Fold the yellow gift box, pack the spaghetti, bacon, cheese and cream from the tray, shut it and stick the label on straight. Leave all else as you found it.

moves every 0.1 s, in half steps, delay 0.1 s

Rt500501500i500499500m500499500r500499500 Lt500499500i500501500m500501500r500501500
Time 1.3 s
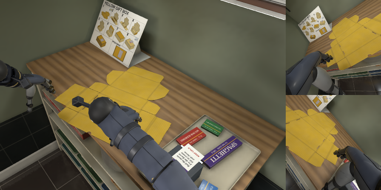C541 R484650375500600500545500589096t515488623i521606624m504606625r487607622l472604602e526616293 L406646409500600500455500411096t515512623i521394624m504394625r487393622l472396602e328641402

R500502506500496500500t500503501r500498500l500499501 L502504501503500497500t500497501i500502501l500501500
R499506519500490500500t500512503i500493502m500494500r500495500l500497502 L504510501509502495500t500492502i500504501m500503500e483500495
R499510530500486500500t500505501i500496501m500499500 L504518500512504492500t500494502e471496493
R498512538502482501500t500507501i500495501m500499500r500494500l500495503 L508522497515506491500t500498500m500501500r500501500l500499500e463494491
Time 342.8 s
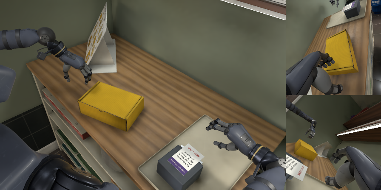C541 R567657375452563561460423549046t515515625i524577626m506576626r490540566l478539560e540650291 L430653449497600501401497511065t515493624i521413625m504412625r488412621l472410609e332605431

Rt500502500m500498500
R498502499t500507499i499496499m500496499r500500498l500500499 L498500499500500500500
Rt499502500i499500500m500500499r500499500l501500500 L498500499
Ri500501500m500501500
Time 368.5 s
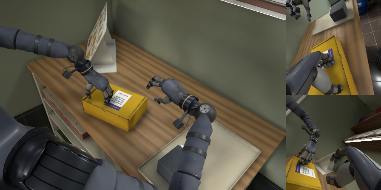C541 R513640415446562557457421545043t515518624i524576626m506576626r490541566l479539559e523656311 L454668435489599503405489529061t515493624i521416625m504417625r488413621l473411609e361595439

L520506493501502503500i500496500m500494501
L522506489i500495500m500494501
L522506487
L524508488m500494501
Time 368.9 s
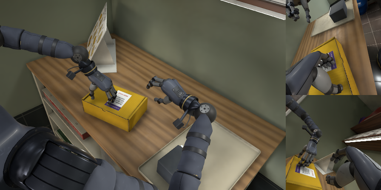C541 R513640415446562557458421545043t515518624i524576626m506576626r490541566l479539559e523656311 L458668433489599504405488530063t515493624i521414625m504415625r488413621l473411609e365595439

L525508486i500496500
L525508486m500494501
L524508488
L522508489m500494501
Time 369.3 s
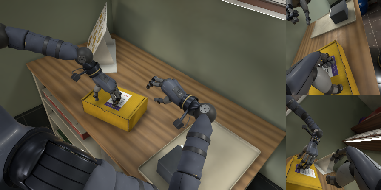C541 R513640415446562557458421545043t515518624i524576626m506576626r490541566l479539559e523656311 L463668431489599504405488530064t515493624i521413625m504414625r488413621l473411609e370595438

L520508489
L519508490m500493502
L516508493
L510508496
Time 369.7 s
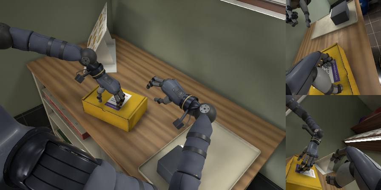C541 R513640415446562557458421545043t515518624i524576626m506576626r490541566l479539559e523656311 L467668429489599504405488530065t515493624i521412625m504414625r488413621l473411609e374595438

hold
L503508499i500500501
Li500501500m500491501
L503508499m500490501
L505508504i500501500
L509506515i500501500
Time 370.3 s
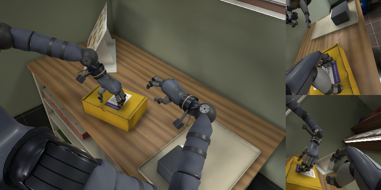C541 R513640415446562557458421545043t515518624i524576626m506576626r490541566l479539559e523656311 L468668429489599504405488530065t515493624i521412625m504415625r488413621l473411609e375595438

L513506527m500490501
L516506535i500501500
L514506536m499495501
L507506531
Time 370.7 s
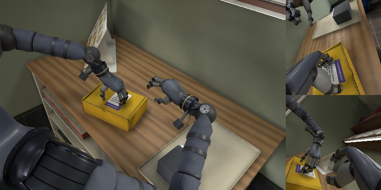C541 R513640415446562557458421545043t515518624i524576626m506576626r490541566l479539559e523656311 L470668433489599504405488530067t515493624i521413626m505409625r488413621l473411609e377597437

L497506525m498499501
L487508521m498501501
L479508520m498503501e487496501
L472510521m498505501
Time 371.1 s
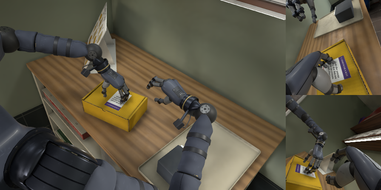C541 R514640415445562557458421545043t515518624i524576626m506576626r490541566l479539559e523656311 L470667437489599504405489531069t515493624i521413626m504406626r488413621l473411609e377599437

L468510521m499507500
L464510520m499508500
L467508517m500508500
L472506515m500507500
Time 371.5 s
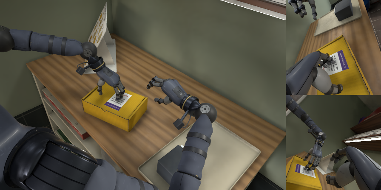C541 R514641415445562557458421545043t515518624i524576626m506576626r490541566l479539559e523656311 L465667441490599504405489530067t515493624i521413626m503409625r488413621l473411609e372599438

L479506515m501506500
L486506518
L497504523
L507502526i500501500
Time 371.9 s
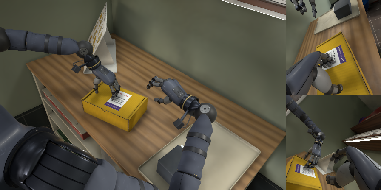C541 R514641415445562557458421545043t515518624i524576626m506576626r490541566l479539559e523656311 L460668444489599504405488530064t515493624i521412626m504416625r488413621l473411609e368599439

L514502529m500499500
L517502528m500498500e525500497
L518502525m500497500
L519502516
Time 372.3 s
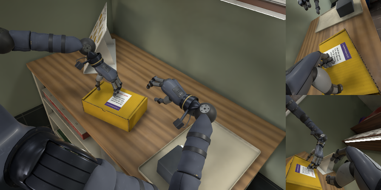C541 R514640415446562557458421545043t515518624i524576626m506576626r490541566l479539559e523655311 L463667450488599503405488530063t515493624i522414625m504417625r488413621l473411609e372600438

L521504506m500497500
L522504498i499499500m500496501
L525504493
L529502488m500496501
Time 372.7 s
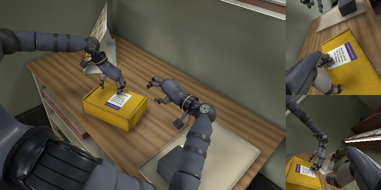C541 R513641415445562557458421545043t515518624i524576626m506576626r490541566l479539559e523655311 L467667451488599504405488530063t515493624i521415626m504415625r488413621l473411609e377601438

L530504484i500498500
L531504482m500495500
L528504483
L525504486
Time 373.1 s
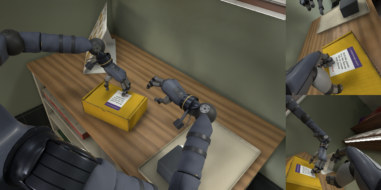C541 R513641415445562557458421545043t515518624i524576626m506576626r490541566l479539559e523655311 L473667448488599504405488530064t515493624i520414626m504415625r488413621l473411609e382601436

L520504489m500496501
L515504491
L509500495
L503494499e504488500
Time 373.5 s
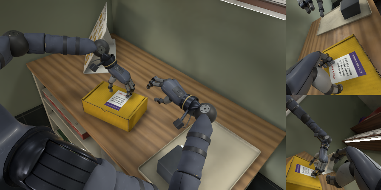C541 R514641415445562557458421545043t515518624i524576626m506576626r490541566l479539559e523655311 L477667446488599504405488530065t515493624i521413626m504414625r488413621l473411609e386602435

Re506500496 L500484500m500496501
L497474501
L495476502m500502500
Lm500503499
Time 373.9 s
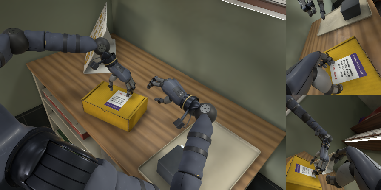C541 R514640415446562557458421545043t515518624i524576626m506576626r490541566l479539559e523655311 L477664446488599504406487530067t515493624i521413626m504410626r488413621l473411609e386599435

Lm500503499
hold
L502500501
L496494500
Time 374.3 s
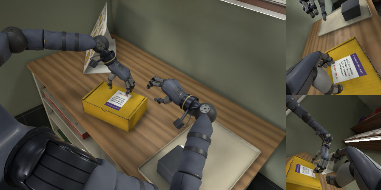C541 R514641415445562557458421545043t515518624i524576626m506576626r490541566l479539559e523655311 L477663446488599504405487530065t515493624i521413626m504413625r488413621l473411609e385598436

L487484501499498497500
L474478505500496496500t500496500i500501500m500501500r500502500l500501500
L465476507498494495500t500491500i500503500m500502500
L457478511499492493500t500498500i501500500m500501500r500503500l500502500
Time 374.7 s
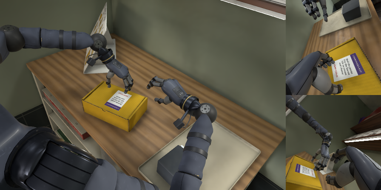C541 R514641415445562557458421545043t515518624i524576626m506576626r490541566l479539559e523655311 L474660446489599504405489529064t515493624i521413626m504413625r488413621l473411609e381597437

L455482514499492493500t500494500i500503500m500503500
L451486519497492492500t500501500i500503500m500503500r500503500l500503500
L449488525497490490500t500497500i500502500m500501500e436496504
L445490530497490490500t500489499i500505500m500503500r500504500l500504500
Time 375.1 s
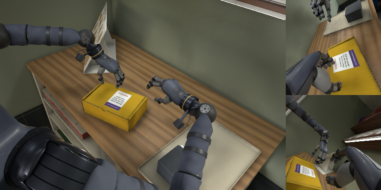C541 R514641415445562557458421545043t515518624i524576626m506576626r490541566l479539559e523655311 L465656450495600502403495523055t516486624i521416626m504416625r488416621l473414609e368595439

L439492534497488490500t500498500i500501500m500501500
L434496536498486488500t500490499i500507500m500504500r500504500l500504500
L433494538498486488500t499503501i500503500
L435494534498486488500t500501501i500505500m500505500r500504500l500504500e430502487
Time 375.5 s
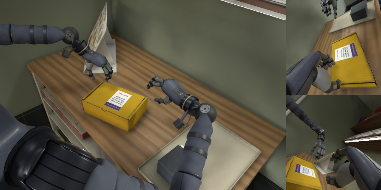C541 R514641415445562557458421545043t515518624i524576626m506576626r490541566l479539559e523655311 L452654457503600500401503514047t515481624i521420626m504418625r488420622l473418609e352596438

Re500502500 L440494532498486488500m500505500
L449494531499488491500t500499500i500504500m500505500r500504500l500503500e447508487
L459496527500492494500t500497500i500502500m500501500l500502500
L472502517500494496500t500490498i500505499m500501499
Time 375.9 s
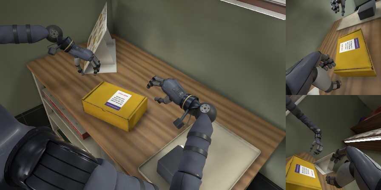C541 R514640415446562557458421545043t515518624i524576626m506576626r490541566l479539559e523655311 L439653464512599500401512504042t515481625i521425626m504424625r488424622l473422609e338597435

L488500508t500499500i500501500m500502500
Lt500502500i500499500m500502500
hold
Li500499500
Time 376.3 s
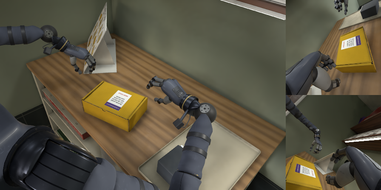C541 R514641415445562557458421545043t515518624i524576626m506576626r490541566l479539559e523655311 L436653466514599500401514501036t515478624i521427625m504426625r488426622l473424609e335599434

hold
hold
R497500501 L496500500 B500500499
R497500503 B501500497
R495500502 L494500500 B501500494
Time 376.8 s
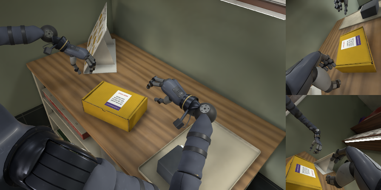C541 R513641415446562557458421545043t515518624i524576626m506576626r490541566l479539559e523655311 L435653466514599500401514501038t515480624i521426625m504426625r488426622l473424609e335599434

R495500502500498500500 L492500499500498500500 B501500492
R492500503 L488500497 B501500490
R489498506500498500500 L483498500500496500500 B502500488
R485500509500496500500 L478500500500496500500 B503500486
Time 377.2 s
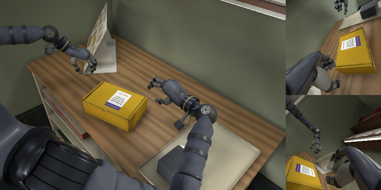C541 R514641414446562558458421545043t515518624i524576626m506576626r490541566l479539559e523655310 L437653466514599500401514502038t515480624i521426625m504426625r488426622l473424609e336599436

R484500513500496500500 L474500500500496500500 B503500484
R480500518500494500500 L471500501500494500500 B503500483
R475500518500494500500 L467500502500494500500 B503500481
R473500519500494500500 L461500501500494500500 B503500480
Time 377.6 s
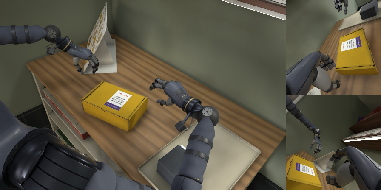C541 R516641413447562558459421546043t515518624i524576626m506576626r490541566l479539559e523655308 L439653466514599500401514503038t515480624i521426625m504426625r488426622l473424609e337599438

R472500521500494500500 L458500503499494502500 B503500479
R471498523502492501500 L456500502499492502500 B503500478
R471500525500492500500 L454500501500492500500 B504500477
R468500526500492500500 L452500502500492500500 B504500477
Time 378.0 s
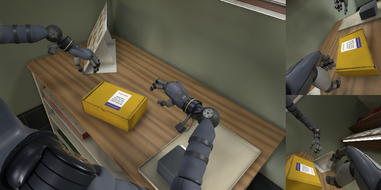C541 R517641411447561559459421546043t515518624i524576626m506576626r490541566l479539559e522656308 L440653465513599500401513504038t515480624i521426625m504426625r488426622l473424609e337599440

R467500528500492500500 L451500504500492500500 B504500477
R467500530500490500500 L449500503500490500500 B504500476
R467498528500490500500 L447500502500490500500 B504500476
R467500528500492500500 L449500503498492499500 B504500476
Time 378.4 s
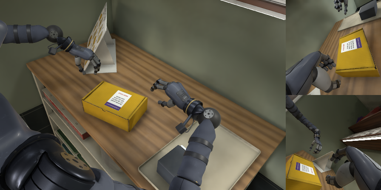C541 R517641411448562559460421546043t515518624i524576626m506576626r490541566l479539559e521656308 L441653465514599500401514505038t515480624i521426625m504426625r488426622l473424609e337599442

R467500530501492498500 L448500505500492500500 B504500477
R467500530501490498500 L448498505499490502500 B503500478
R467498530500490500500e501498529 L451498504499490502500 B503500479
R467498528500492500500 L451498504500492500500e460498475 B503500480
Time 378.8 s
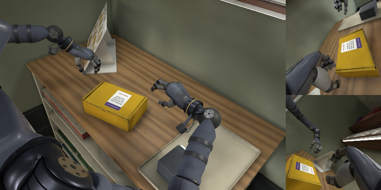C541 R517641411448562559459421546043t515518624i524576626m506576626r490541566l479539559e520656309 L441653465513599500401513505038t515480624i521426625m504426625r488426622l473424609e337599443

R470498527500492500500 L454500503500492500500 B503500482
R471500525500492500500 L457500504500492500500 B503500483
R473502524500494500500 L460502503500494500500 B503500484
R477500521500494500500 L464500503500494500500 B502500486
